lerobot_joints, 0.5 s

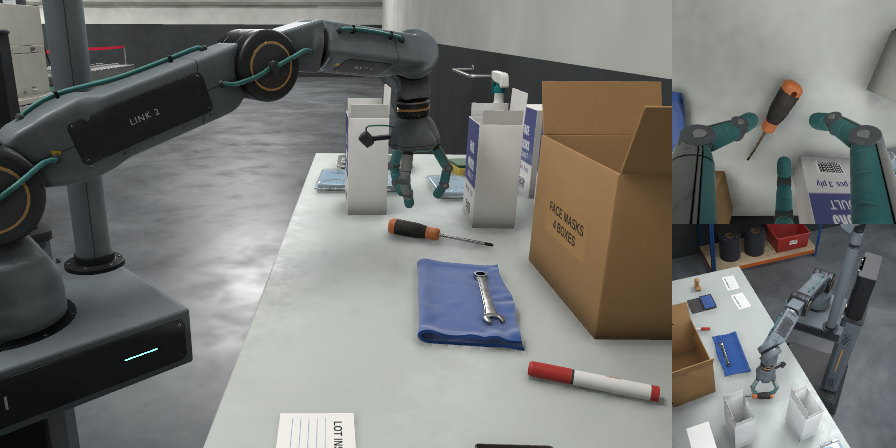R joints -84 65 32 -28 93 -56, 132 709 87, 1 10 -99, -39 92 9, 66, tips 0 -41 146, 35 20 146, -35 20 147. Torso joints 537. Camera 850 -160 380, -70 65 -30, 68 74 0
{"j1.pos": -84.1, "j2.pos": 64.7, "j3.pos": 31.5, "j4.pos": -27.7, "j5.pos": 92.9, "j6.pos": -56.4, "grip.pos": 46, "thumb_x.pos": 0.0, "thumb_y.pos": -41.3, "thumb_z.pos": 146.3, "index_x.pos": 35.0, "index_y.pos": 20.5, "index_z.pos": 146.5, "middle_x.pos": -35.2, "middle_y.pos": 20.4, "middle_z.pos": 146.5, "t1.pos": 537.3}

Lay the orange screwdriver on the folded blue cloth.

{"j1.pos": -84.1, "j2.pos": 67.0, "j3.pos": 34.9, "j4.pos": -24.6, "j5.pos": 85.0, "j6.pos": -53.4, "grip.pos": 46, "thumb_x.pos": 0.0, "thumb_y.pos": -42.0, "thumb_z.pos": 146.5, "index_x.pos": 35.3, "index_y.pos": 20.8, "index_z.pos": 146.5, "middle_x.pos": -35.4, "middle_y.pos": 20.1, "middle_z.pos": 146.6, "t1.pos": 537.3}
